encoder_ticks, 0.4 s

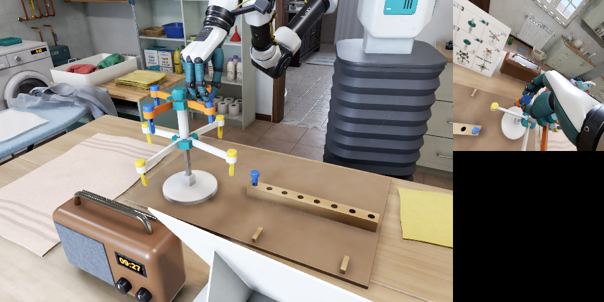R joints 40 32 93 17 -95 25, 560 -453 303, 7 5 -100, 88 -47 4, 15, tips 14 31 124, 24 61 126, 6 61 125, -10 43 56, -22 42 51. Torso joints 463. Base. Camera 1229 -238 553, -84 -23 -49, -24 97 -4
2500,2406,3106,2244,964,2331,15,14,31,124,24,61,126,6,61,125,-10,43,56,-22,42,51,463,0,0,2048

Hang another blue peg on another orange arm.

2505,2371,3092,2172,956,2289,0,15,43,121,23,54,124,6,55,123,-11,43,56,-21,41,51,463,0,0,2048
